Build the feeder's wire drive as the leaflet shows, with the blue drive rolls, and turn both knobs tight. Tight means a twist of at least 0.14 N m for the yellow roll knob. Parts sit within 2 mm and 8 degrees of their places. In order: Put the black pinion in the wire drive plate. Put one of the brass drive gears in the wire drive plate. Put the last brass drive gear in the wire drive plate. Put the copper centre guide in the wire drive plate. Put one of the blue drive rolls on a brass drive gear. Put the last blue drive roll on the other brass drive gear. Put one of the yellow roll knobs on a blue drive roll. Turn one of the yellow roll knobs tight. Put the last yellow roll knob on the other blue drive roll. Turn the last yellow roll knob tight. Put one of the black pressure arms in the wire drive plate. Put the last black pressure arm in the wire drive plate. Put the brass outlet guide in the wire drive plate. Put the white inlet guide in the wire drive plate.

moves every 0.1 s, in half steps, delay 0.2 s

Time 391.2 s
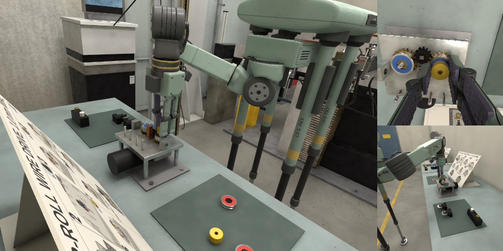C525 R488566387500600500573500431025e485526474

hold
R501500498500508500500
R501500498500548500500
R501500498500588500500
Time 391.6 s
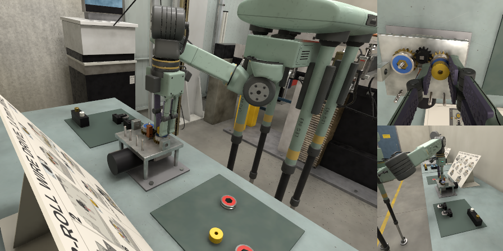C525 R488566387500600500572500431024e485526474

R500500500499606502500
R500500500499610502500
R500500500500610500500e509482502
R500500500500610500500e503492500
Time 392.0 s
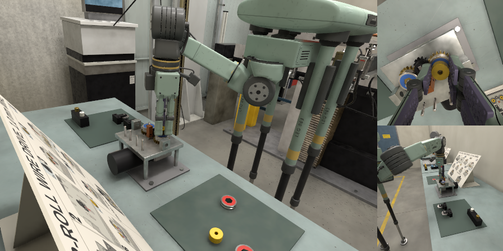C525 R488566387499600500516500401024e488521476

R500500500500610500500e500500500
R500500500500602500500
R500500500500564500500
hold
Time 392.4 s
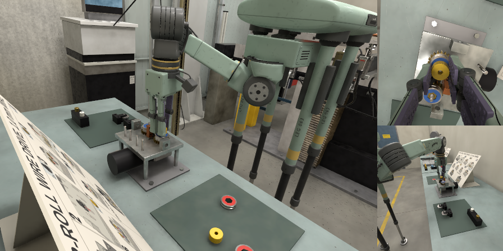C525 R488566387500600500437500422024e489518476

hold
R500500500500500500500
R500500500500500500510
R500500500500500500506
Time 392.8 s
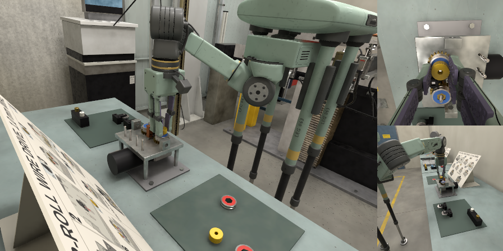C525 R488566387500600500424500435024e490515476

hold
hold
R500500500500492500500
R500500500500454500500
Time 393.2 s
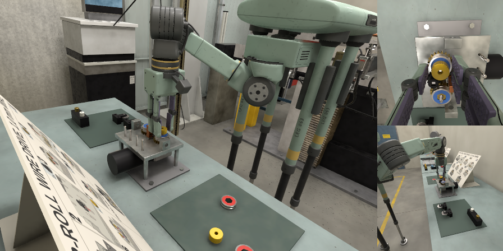C525 R488566387500600500424500435034e490515476

R500500500500412500500
R500500500500392500500
R500502500500390500500
R500502500500390500500e487532494
